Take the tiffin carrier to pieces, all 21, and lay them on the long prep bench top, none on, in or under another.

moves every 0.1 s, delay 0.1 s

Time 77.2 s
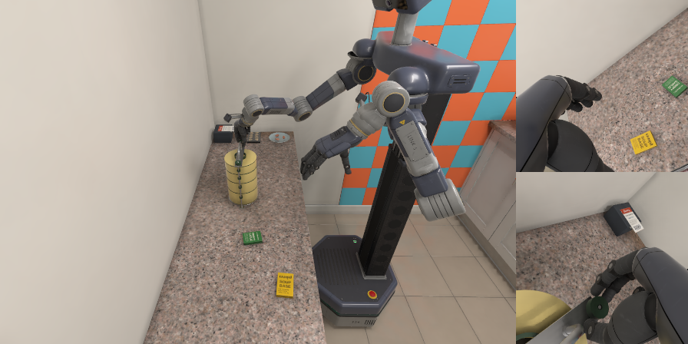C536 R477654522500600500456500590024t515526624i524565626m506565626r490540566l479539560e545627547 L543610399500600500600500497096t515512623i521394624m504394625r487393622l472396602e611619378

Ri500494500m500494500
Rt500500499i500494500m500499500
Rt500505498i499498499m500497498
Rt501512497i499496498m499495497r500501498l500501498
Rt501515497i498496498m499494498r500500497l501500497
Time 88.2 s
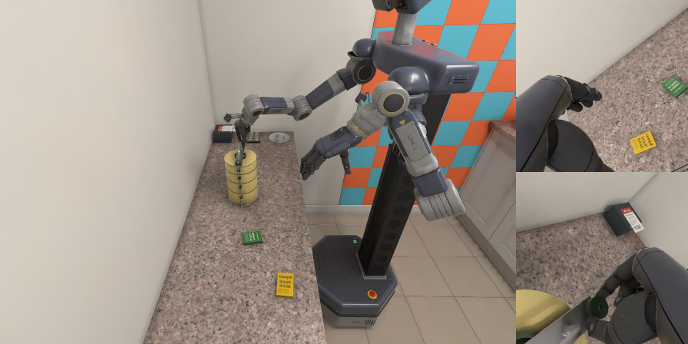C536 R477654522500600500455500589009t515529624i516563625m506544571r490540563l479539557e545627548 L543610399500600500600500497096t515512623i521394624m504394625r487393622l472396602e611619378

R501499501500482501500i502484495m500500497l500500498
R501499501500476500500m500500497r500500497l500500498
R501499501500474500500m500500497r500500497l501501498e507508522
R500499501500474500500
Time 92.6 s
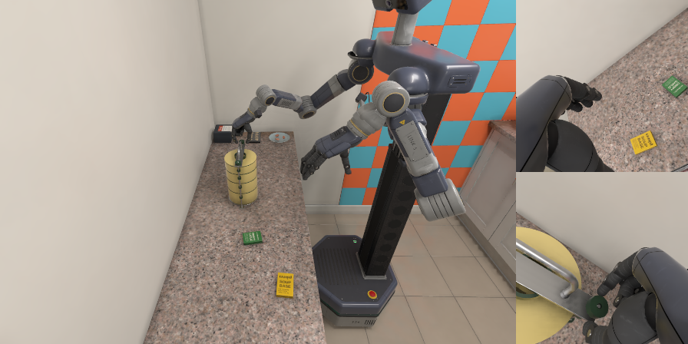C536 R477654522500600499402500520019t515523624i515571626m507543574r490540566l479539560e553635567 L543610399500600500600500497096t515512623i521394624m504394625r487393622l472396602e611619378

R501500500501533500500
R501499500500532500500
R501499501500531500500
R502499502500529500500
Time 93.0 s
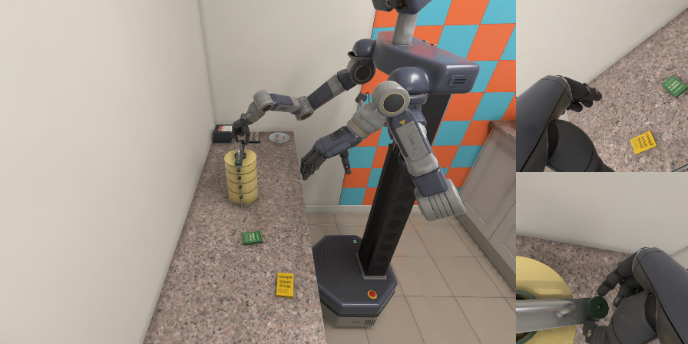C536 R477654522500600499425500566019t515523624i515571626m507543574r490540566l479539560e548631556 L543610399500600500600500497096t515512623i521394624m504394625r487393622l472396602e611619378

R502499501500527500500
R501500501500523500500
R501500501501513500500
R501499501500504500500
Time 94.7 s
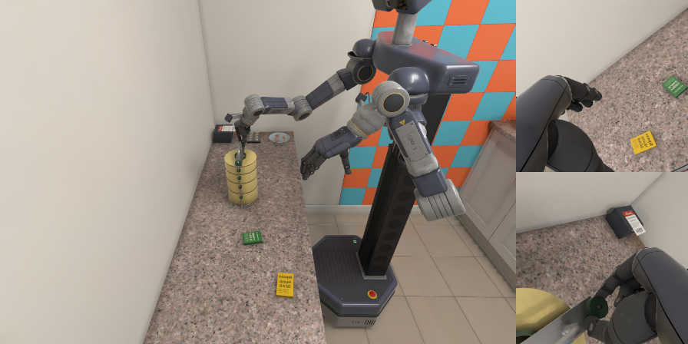C536 R477654522500600500447500585009t515529624i516563625m507544571r490540562l479539556e546628551 L543610399500600500600500497096t515512623i521394624m504394625r487393622l472396602e611619378

R501498501499467500500m500500497r500500497l500500498e511511527
R501498501500465500500e512511527
R502498501500466501500m500500497r500501497l500501498
R502498501499467501500
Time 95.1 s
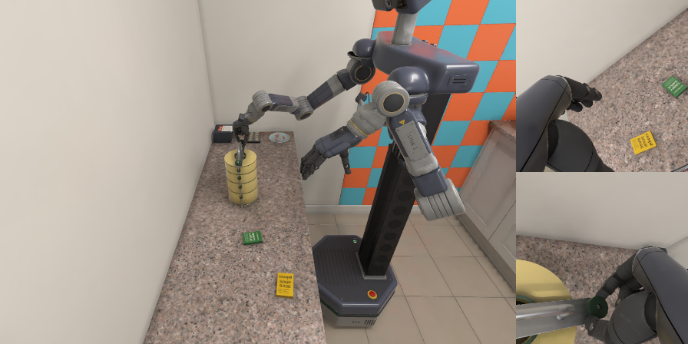C536 R477654522500600500413500550009t515529624i515563625m507544567r490540559l479540554e551633563 L543610399500600500600500497096t515512623i521394624m504394625r487393622l472396602e611619378

R501498501500468500500m500500497l500501498
R501498501500468500500r500501498
R501498501499469500500
R501498501499470500500m500501498r499501499l500501499e505498517
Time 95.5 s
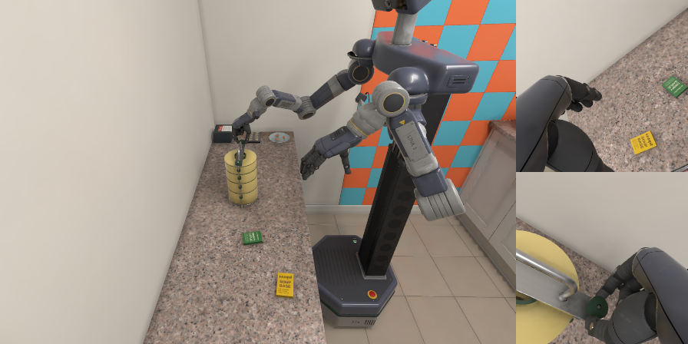C536 R477654522500600500400500502009t515529624i515563625m507544564r490541557l478541552e556636571 L543610399500600500600500497096t515512623i521394624m504394625r487393622l472396602e611619378

R501498501500471500500e503496516
R501498501500471500500e501495512
R502498501500472500500e500494509
R502498502499473501500e498494508
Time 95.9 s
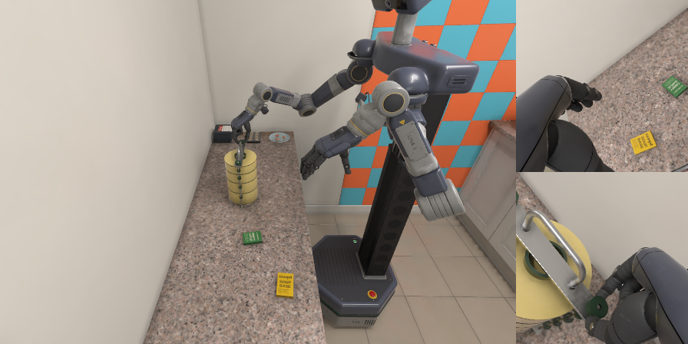C536 R476654522500600500409501458010t515529624i515563625m507545562r490542556l478542551e557634577 L543610399500600500600500497096t515512623i521394624m504394625r487393622l472396602e611619378

R501498501499474501500
R502498501500475500500
R502498501500476500500
R502498501500476500500
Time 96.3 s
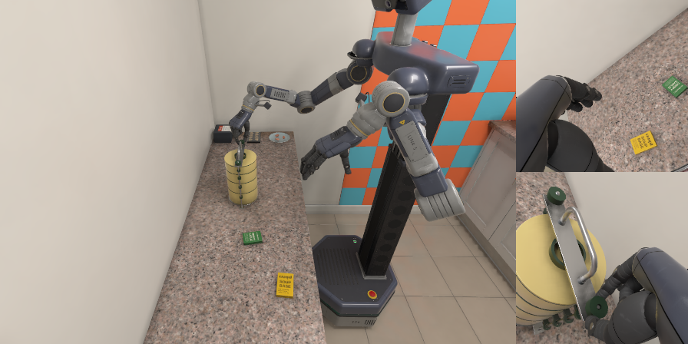C536 R476654522500600500429500430009t515530624i515564625m507545562r490542556l478542551e555631578 L543610399500600500600500497096t515512623i521394624m504394625r487393622l472396602e611619378

R502498502500479500500
R502498502500488500500
hold
hold
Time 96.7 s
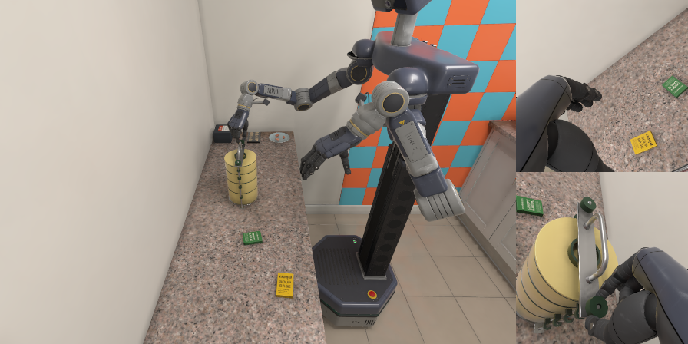C536 R476654522500600500452500412009t515530624i515564625m507545562r490542556l478542551e552628578 L543610399500600500600500497096t515512623i521394624m504394625r487393622l472396602e611619378

Rt501512497i502487497r500501500
Rt500503499i500496499
Rt500499500i500501500r500499500
Rt500497500i500502500r500499500
Rt500496500i500502500
Rt500495500i500503499m500500501
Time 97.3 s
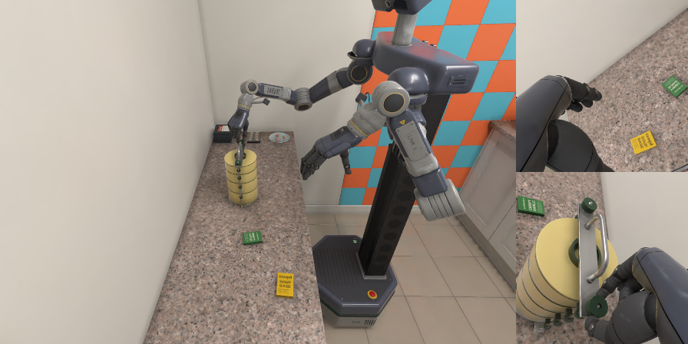C536 R476653523500600500452500412012t515528624i515567626m507545562r490542556l478542551e552628578 L543610399500600500600500497096t515512623i521394624m504394625r487393622l472396602e611619378

Rt500495500i500505499m500499505r500498503l500499501
Ri500504500m500498507r500499506l501498505
Ri500502500m500498508r500499505l500498504
Rm499500506r500500503
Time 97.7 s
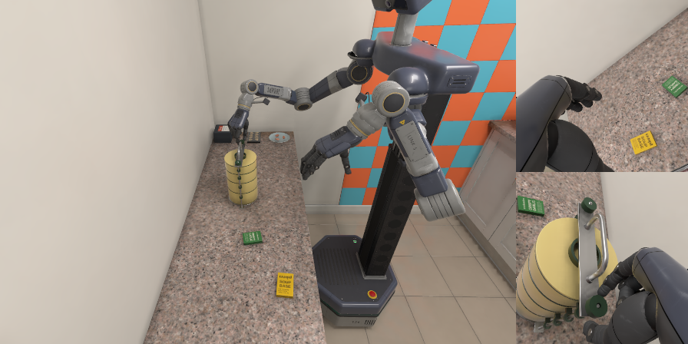C536 R476653523500600500452500412020t515523624i515572625m507543568r490540560l478540554e552628578 L543610399500600500600500497096t515512623i521394624m504394625r487393622l472396602e611619378

R502500500500501500500m499501504r500500502l501499503
R501501500500508500500m500500502r500500502l501499503
R501501501500518500500m500501502r500500502
R501500501500532500500r500500502l500500502
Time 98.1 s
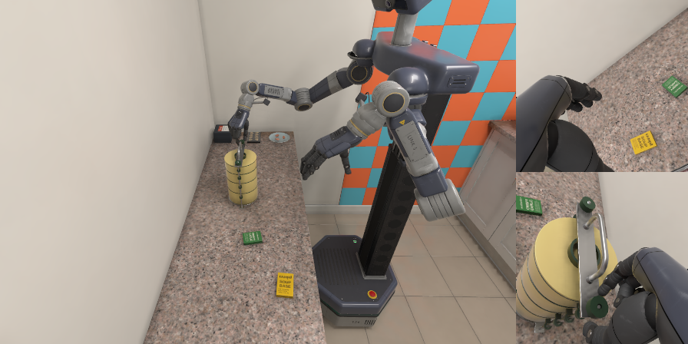C536 R476654523500600500444500417020t515522624i515572625m506543573r490540563l479538557e554630578 L543610399500600500600500497096t515512623i521394624m504394625r487393622l472396602e611619378

R501500501500542500500r500500502
R501499500500545501500r500500502e506510494
R501499500500545500500e500506489
R501500500500543500500e495503483
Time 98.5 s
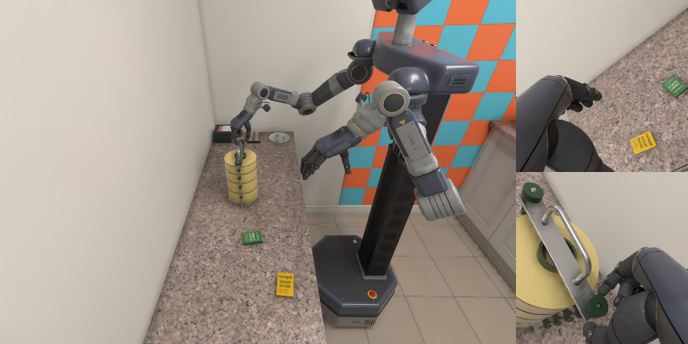C536 R477654523500600500406500466020t515522624i515572625m506544574r490540566l479539559e557635575 L543610399500600500600500497096t515512623i521394624m504394625r487393622l472396602e611619378

R501500500500541500500e491499479
R501500500501540500500e488496477
R501499501501539500500e486493475
R501499501500537500500e485491474
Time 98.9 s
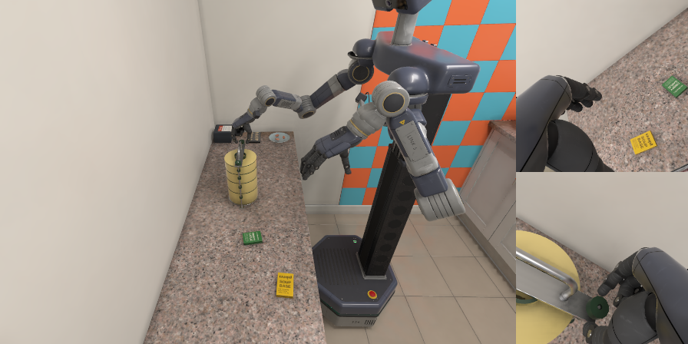C536 R477654522500600499404500527020t515522624i515572625m506544574r490540566l479539559e552634566 L543610399500600500600500497096t515512623i521394624m504394625r487393622l472396602e611619378

R501499501500535500500
R501499501501533499500
R501499501501531499500
R501499501500529500500
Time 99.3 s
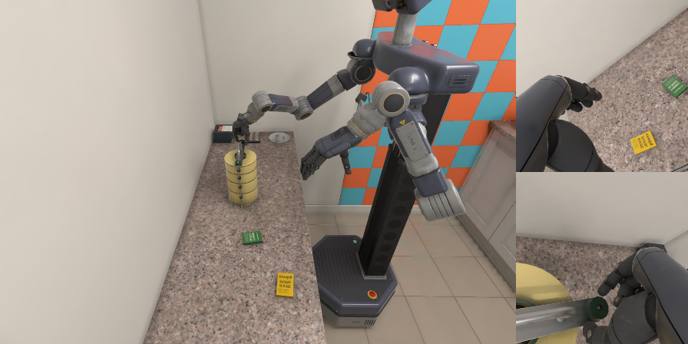C536 R476654522500600500431500572020t515522624i515572625m506544574r490540566l479539559e547629554 L543610399500600500600500497096t515512623i521394624m504394625r487393622l472396602e611619378

R502499501500525500500
R502499501500515500500
hold
hold
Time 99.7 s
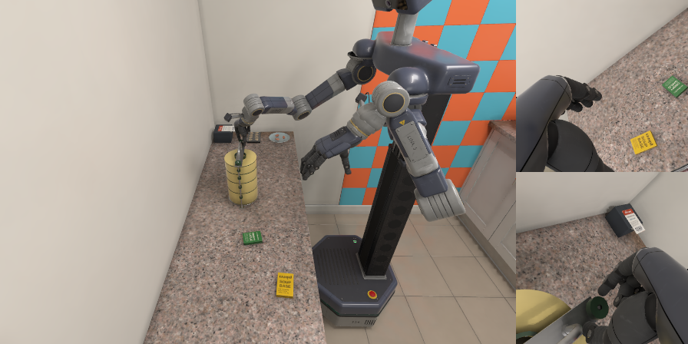C536 R477654522500600500455500590020t515522624i515572625m506544574r490540566l479539559e545626548 L543610399500600500600500497096t515512623i521394624m504394625r487393622l472396602e611619378

Rt500505500i500496500
hold
Ri500496500
Rt500504500i500496500
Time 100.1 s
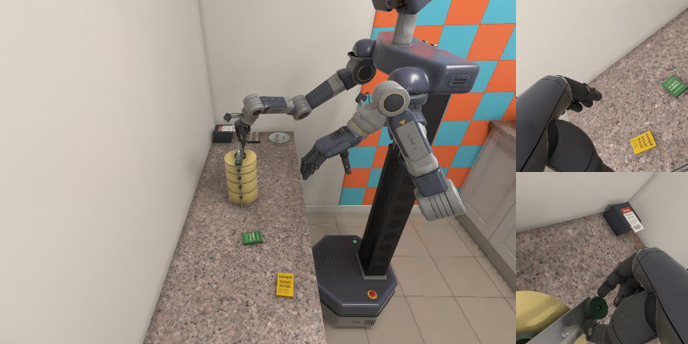C536 R477654522500600500456500590015t515526624i515569625m506544574r490540566l479539559e544626548 L543610399500600500600500497096t515512623i521394624m504394625r487393622l472396602e611619378

Rt500504500i500496500
Rt500499500i500496500
Rt500501500i499500500
Rt501507498i501494498m500500499r500500499
Rt501515496i502488496m500500497r500500497l501501498
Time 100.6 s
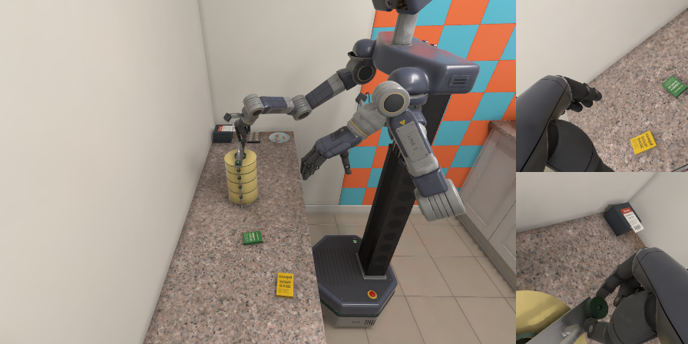C536 R477654522500600500456500590012t515527624i515565625m506544574r490540566l479539559e544626548 L543610399500600500600500497096t515512623i521394624m504394625r487393622l472396602e611619378

Rt502518495i503484495
R501499501500498500500m500500497r500500497l501501497
R501499501500492500500m500500497r500500497
R502498501500483501500m500500497l500500498
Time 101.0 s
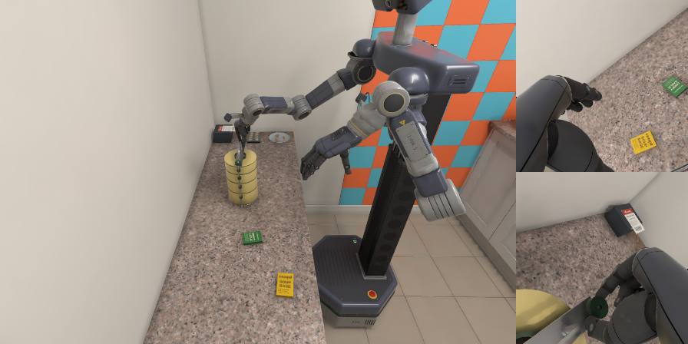C536 R477654522500600500451500587010t515529624i516564625m506544570r490540562l479540556e545627549 L543610399500600500600500497096t515512623i521394624m504394625r487393622l472396602e611619378

R501498501500474501500m500500497r500500497l500500498e507509524
R501498501500467500500
R501498502500465500500m500500497r500501497l500501498
R501499501499466500500
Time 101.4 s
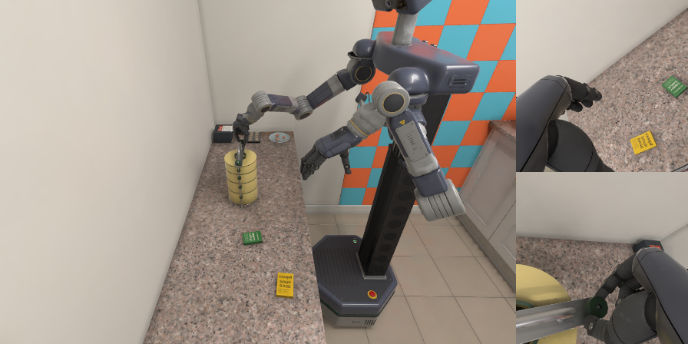C536 R477654522500600500417500556010t517529624i516564625m506544567r490540559l479540554e549632560 L543610399500600500600500497096t515512623i521394624m504394625r487393622l472396602e611619378

R501499501499467500500m500500497r500501498l500501498
R501499501500467500500
R501499501500468501500e509502521
R501498501499469501500t499516495m500501498r500501499l500501499
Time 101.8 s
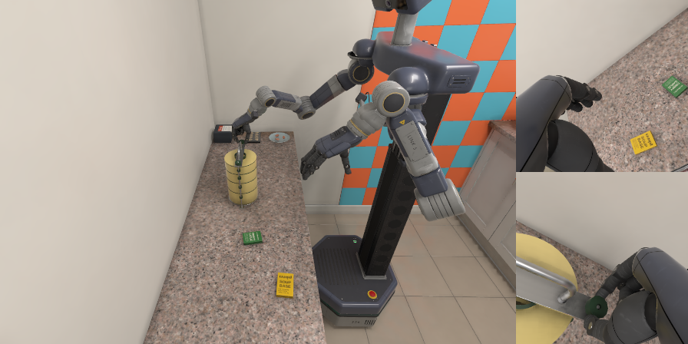C536 R477654522500600500400500508009t517529624i516564625m506544564r490541557l479541552e555635570 L543610399500600500600500497096t515512623i521394624m504394625r487393622l472396602e611619378

R501498501499470500500
R501498501500471500500
R501498501500472500500r499501499
R501500501500472500500
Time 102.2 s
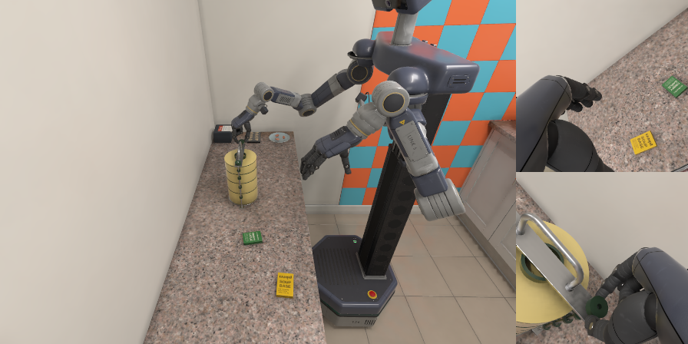C536 R476653522500600500407500464010t516530624i516564625m506545562r490542556l478542551e557634576 L543610399500600500600500497096t515512623i521394624m504394625r487393622l472396602e611619378

R501500502500473500500
R501500502499474500500
R502499502499475500500
R502499501500475500500
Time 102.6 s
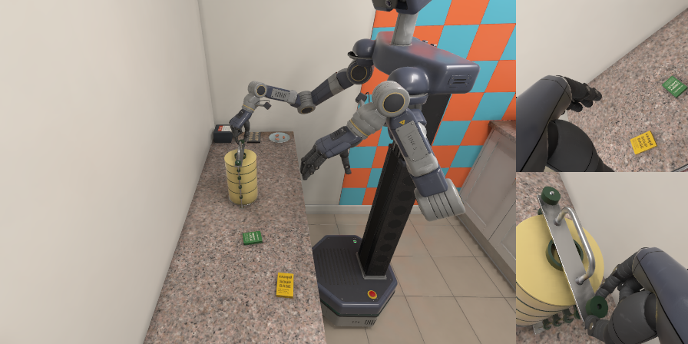C536 R476653523500600500429500430010t516530624i516564625m506545562r489542556l478542551e555631578 L543610399500600500600500497096t515512623i521394624m504394625r487393622l472396602e611619378

R501499501500476500500e490487501
R501500501500479500500e491488501
R502500501500488501500
hold
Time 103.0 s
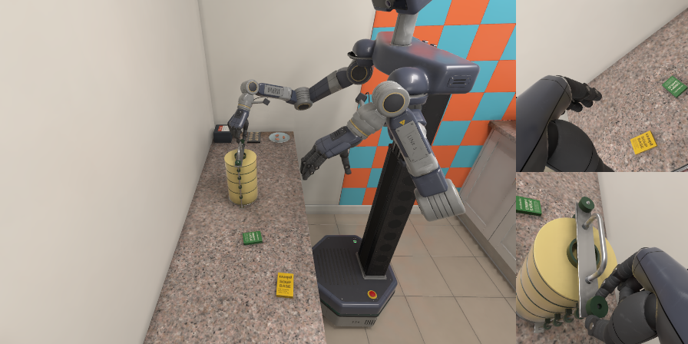C536 R476653523500600500451500413010t515530624i516564625m506545562r489542556l478542551e552627578 L543610399500600500600500497096t515512623i521394624m504394625r487393622l472396602e611620378

hold
R501498501
R501494501
R502489501
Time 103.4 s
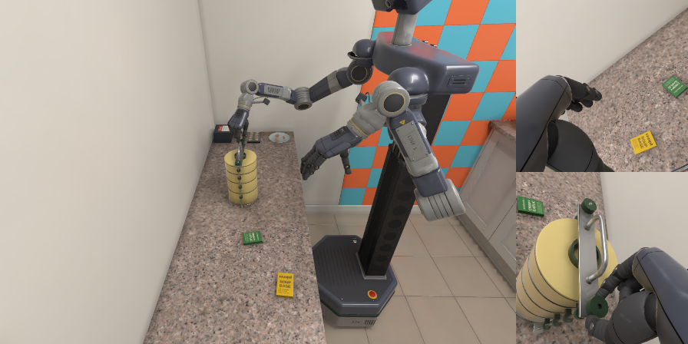C536 R476652523500600500452500412010t515530624i516564625m506545562r489542556l478542551e552627578 L543610399500600500600500497096t515512623i521394624m504394625r487393622l472396602e611619378

R502486501500501500500
R502485502500503499500
R503482504500509500500
R506480505500514500500
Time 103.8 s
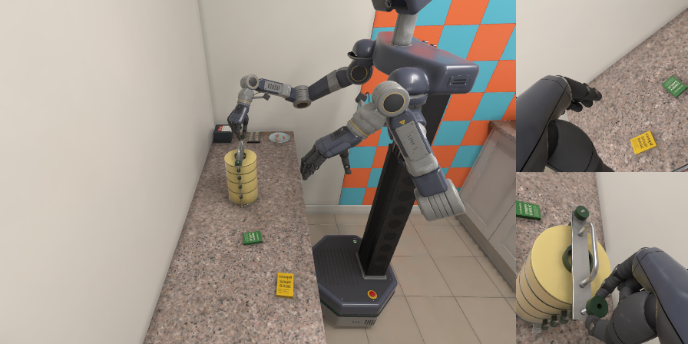C536 R477645523500600500446500416010t515530624i516564625m506545562r489542556l478542551e551625579 L543610399500600500600500497096t515512623i521394624m504394625r487393622l472396602e611619378

R512484503500516500500
R518491501500517500500
R526499498500517500500
R532503496500517500500
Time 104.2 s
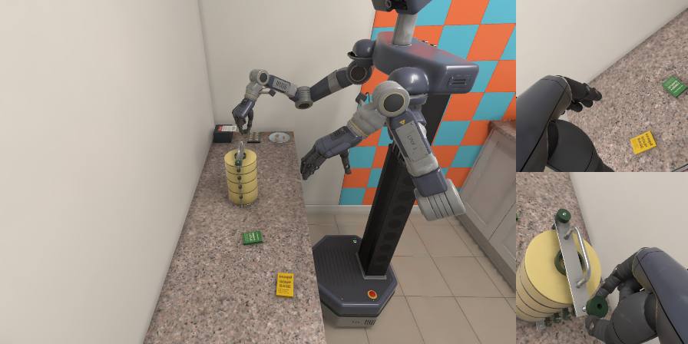C536 R483641524500600500429500430010t515530624i516564625m506545562r489542556l478542551e554627581 L543610399500600500600500497096t515512623i521394624m504394625r487393622l472396602e611619378

R535506495500517500500e518518502
R535508494500517499500e517517500
R534510493500517499500t502515495r500501500e517517495
R534512493500517499500e517518492
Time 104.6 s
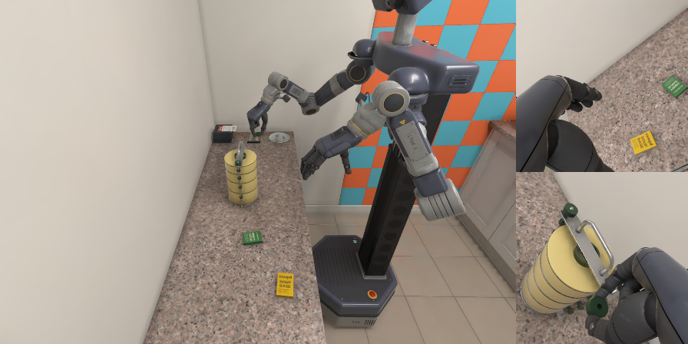C536 R500645520500600500411500454010t515530624i516564625m506545562r490543556l478542551e564638581 L543610399500600500600500497096t515512623i521394624m504394625r487393622l472396602e611619378

R535518494500518500500e521521490
R534524493500517500500
R528532493500515499500
R522539493501513499500
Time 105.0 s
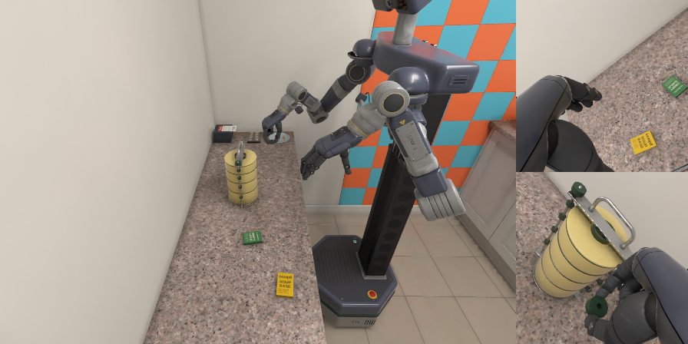C536 R512654517500600499403499476010t516530624i516564625m506545562r490543556l478542551e573646578 L543610399500600500600500497096t515512623i521394624m504394625r487393622l472396602e611619378

R517542494501510500500
R512543495500508500500e539518486
R510545496500507500500e540515485
R510547496500506500500e543513480
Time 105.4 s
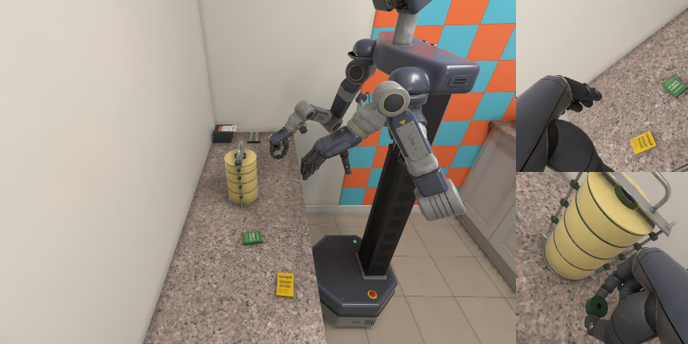C536 R519676514500600500400500492010t516530624i516564625m506545562r490543556l478542551e594657569 L543610399500600500600500497096t515512623i521394624m504394625r487393622l472396602e611619378

R510545496500506500500e542511476
R509542495500506501500e529505487
R508542495500505501500e511500504
R508543497500505500500t500514496
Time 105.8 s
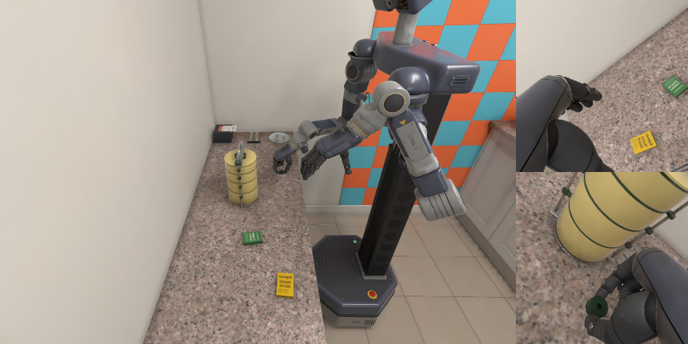C536 R523695511500600500400500501009t516530624i516564625m506545562r490543556l478542551e606660564 L543610399500600500600500497096t515512623i521394624m504394625r487393622l472396602e611619378

R506537499
R503529500500502500500
R501522500
R501517499
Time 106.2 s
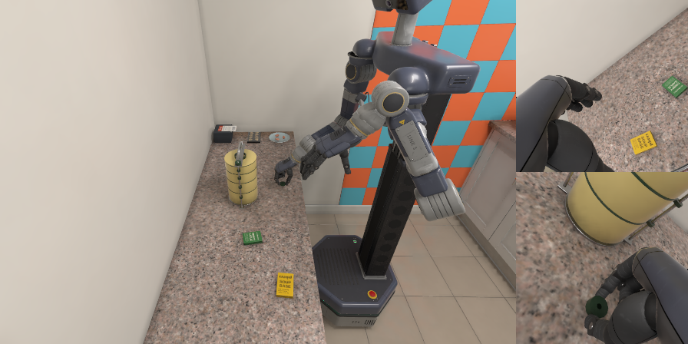C536 R524708511500600500400500505010t516530624i516564625m506545562r490543556l478542551e606659567 L543610399500600500600500497096t515512623i521394624m504394625r487393622l472396602e611619378

R501510500
R501504501
hold
hold
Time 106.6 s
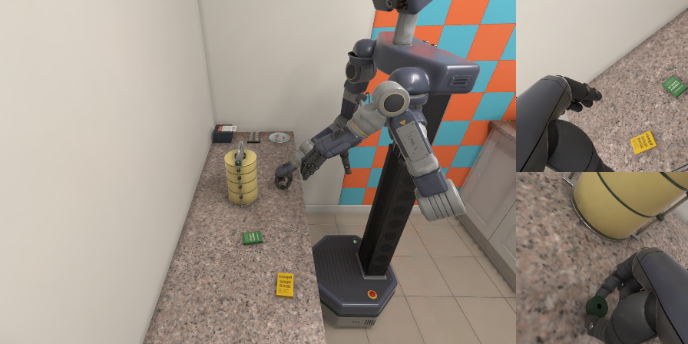C536 R524712510500600500400500505010t516530624i516564625m506545562r490543556l478542551e605659567 L543610399500600500600500497096t515512623i521394624m504394625r487393622l472396602e611619378

hold
hold
R500500500
R500502500
R501503501
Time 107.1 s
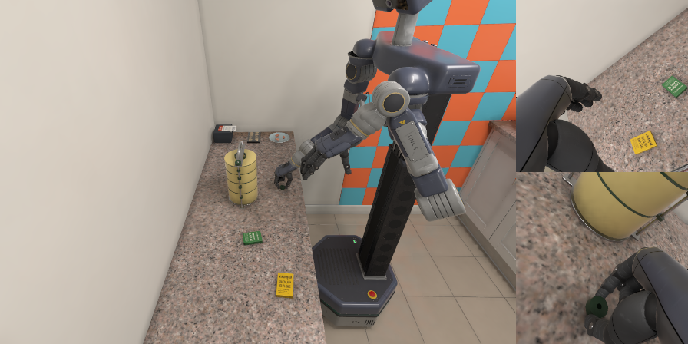C536 R524713510500600500400500505010t516530624i516564625m506545562r490543556l478542551e606659566 L543610399500600500600500497096t515512623i521394624m504394625r487393622l472396602e611619378

R501503501
R501502501
hold
hold
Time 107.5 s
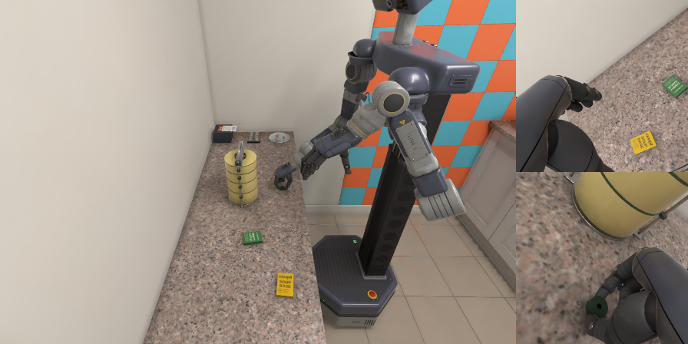C536 R524714510500600500400500505010t516530624i516564625m506545562r490543556l478542551e606659566 L543610399500600500600500497096t515512623i521394624m504394625r487393622l472396602e611619378

Rt500507498i501492498
Rt500501500i500499500
Rt500499500i500502500
Rt500498500i500503500
Rt500497500i500503500
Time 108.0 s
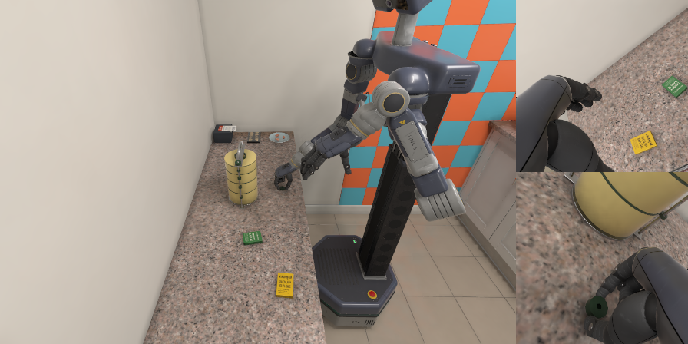C536 R524714510500600500400500505013t516528624i516567625m506545562r490543556l478542551e606659566 L543610399500600500600500497096t515512623i521394624m504394625r487393622l472396602e611619378

Rt500491500i500507500m500499503r500499502l500499501
Rm500499506r500500504l500500503
Rt499494500m500500507r500499504l500499503
Ri499502500m500500506l501498506
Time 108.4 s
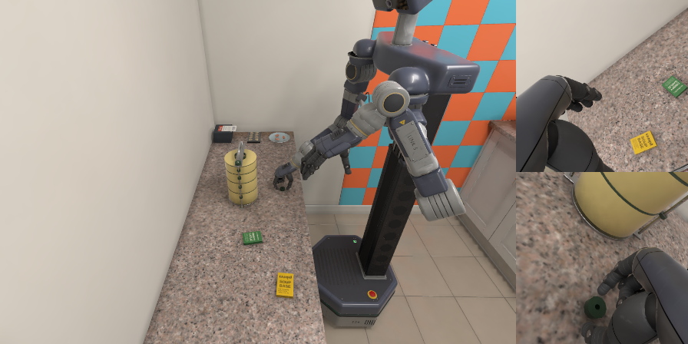C536 R524714510500600500400500505024t516520624i516574625m506544568r490542560l478541554e606659566 L543610399500600500600500497096t515512623i521394624m504394625r487393622l472396602e611619378

Rm500500505r500497504
R501494501t500499500i500502500m500499504r500498504l500500503
R500484501t500499500i500501500r500499504l500500502
R499475502i500501500m500500502
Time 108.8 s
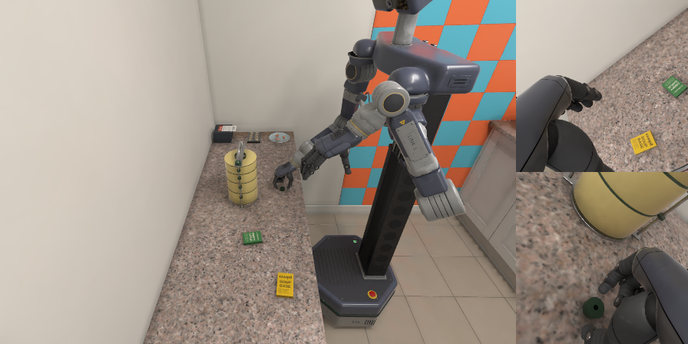C536 R523711510500600500400500505025t515519624i515575625m506543573r490540564l478540558e606659566 L543610399500600500600500497096t515512623i521394624m504394625r487393622l472396602e611619378

R500468504t500499500r500500502
R500464510t500498500i500501500e501499502
R500462518e500498507
R499460525i500502500e498497510
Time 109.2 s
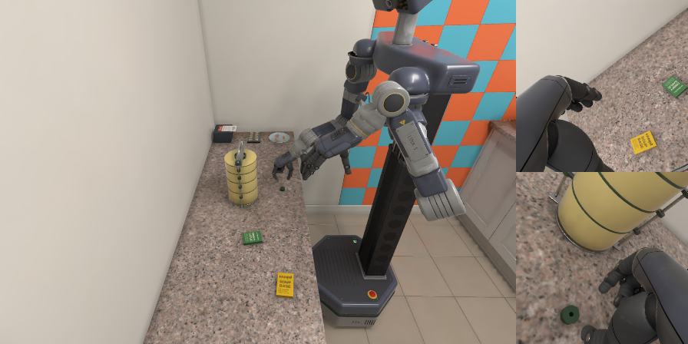C536 R523697513500600500400500505027t515517624i515576625m506544574r490540566l478539559e606659566 L543610399500600500600500497096t515512623i521394624m504394625r487393622l472396602e611619378

R498458528e498498509
R499458529t500499500e497498506
R499459529
R498460530t500498500i500501500
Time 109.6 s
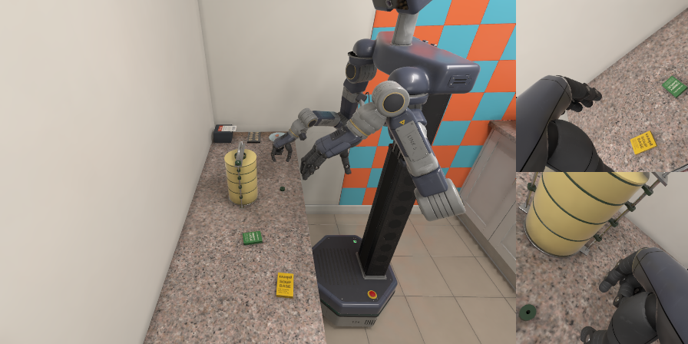C536 R522677527500600500400500505029t515516624i515577625m506544574r490540566l478539559e604658571 L543610399500600500600500497096t515512623i521394624m504394625r487393622l472396602e611619378

R499461530t500499500
R500460530t500499500i500502500
R500459530i500501500e476486526
R500459530t500499500i500501500e474483529
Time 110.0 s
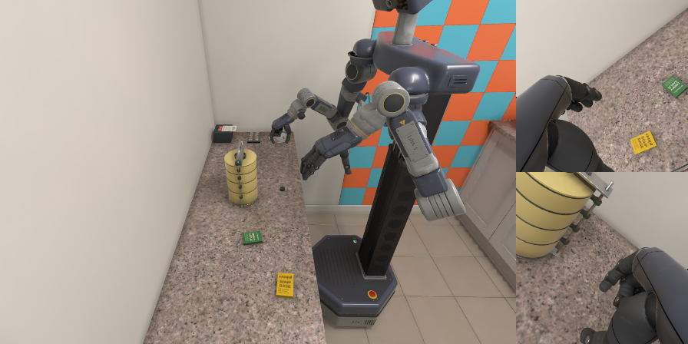C536 R521659540500600500400500505031t515515624i515579625m506544574r490540566l478539559e596654579 L543610399500600500600500497096t515512623i521394624m504394625r487393622l472396602e611619378

R500460530e475481526
R501463526t500498500i500501500e478481523
R500468521t500499500
R500476516
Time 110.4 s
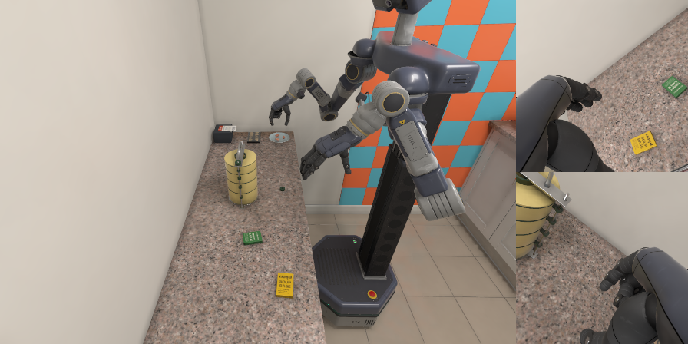C536 R521642551500600500400500505033t515514624i515580625m506544574r490540566l478539559e587646589 L543610399500600500600500497096t515512623i521394624m504394625r487393622l472396602e611619378

R500484511
R501491506
R501497503
R501499501
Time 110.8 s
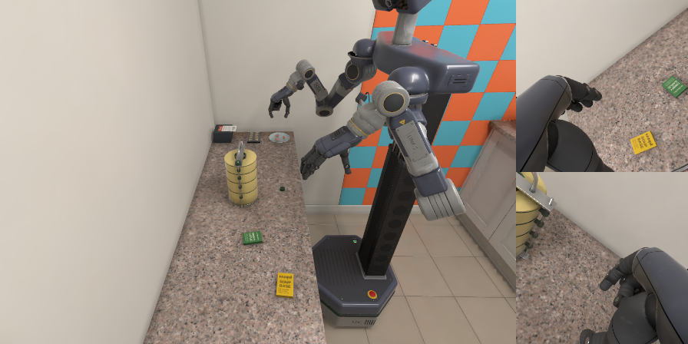C536 R521638554500600500400500505033t515514624i515580625m506544574r490540566l478539559e584643592 L543610399500600500600500497096t515512623i521394624m504394625r487393622l472396602e611619378

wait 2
L501500501
L500501501501499500500
L500504501503498500500
L499507501504497500500
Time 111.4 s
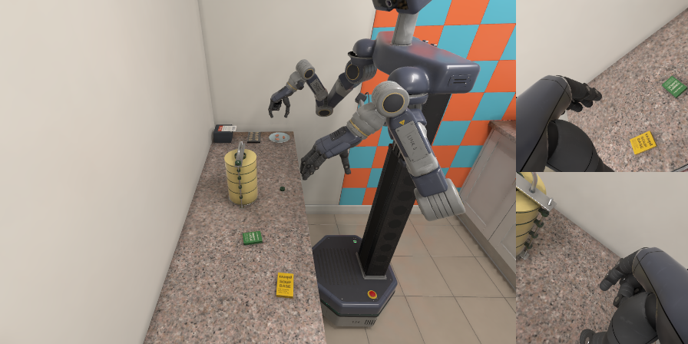C536 R521638554500600500400500505033t515514624i515580625m506544574r490540566l478539559e584643592 L543610399500600501600500497096t515512623i521394624m504394625r487393622l472396602e611620378

L498510501506496499500
L497513501507495499500
L495517502509494499500
L495520504511493499500
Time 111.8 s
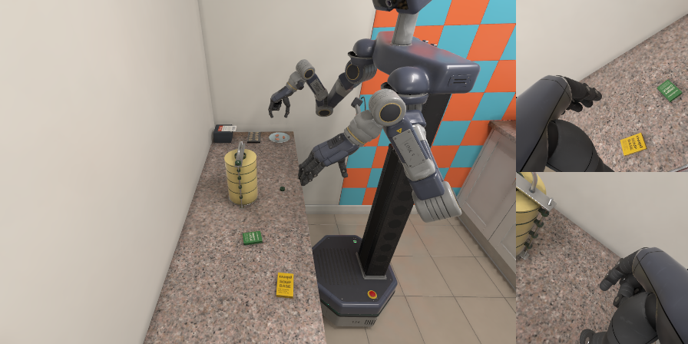C536 R521638554500600500400500505033t515514624i515580625m506544574r490540566l478539559e584643592 L541615400501600510600499503096t515512623i521394624m504394625r487393622l472396602e612624380

L494522506512491498500
L493525507513490498500
L492528509514490498500e506521518
L491530512515489497500e506522520
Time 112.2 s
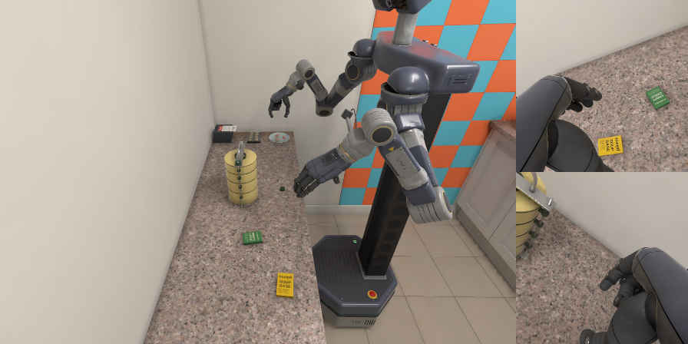C536 R521638554500600500400500505033t515514624i515580625m506544574r490540566l478539559e584643592 L537626403501595531598493517096t515512623i521394624m504394625r487393622l472396602e614635389

L490531515516489497500e504524524
L489533519517488497500e503525528
L489534524518488496500e502525531
L487533528519488496500e501524534
